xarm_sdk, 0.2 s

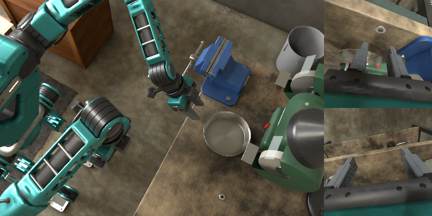R 434 25 243, 0 0 -100, 0 100 0, 94. L 552 295 60, 56 10 -82, -18 98 0, 40. Camera 621 -129 1025, -16 36 -92, 88 47 3
right.set_servo_cartesian([433.8, 25.2, 243.1, 180.0, 0.1, 179.9])
right.set_gripper_position(850)
left.set_servo_cartesian([551.6, 295.5, 60.2, -180.0, 34.9, -169.8])
left.set_gripper_position(364)

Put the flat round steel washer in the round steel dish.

right.set_servo_cartesian([433.6, 25.3, 243.2, 180.0, 0.1, 179.9])
left.set_servo_cartesian([554.4, 296.3, 46.2, -179.9, 35.0, -169.8])
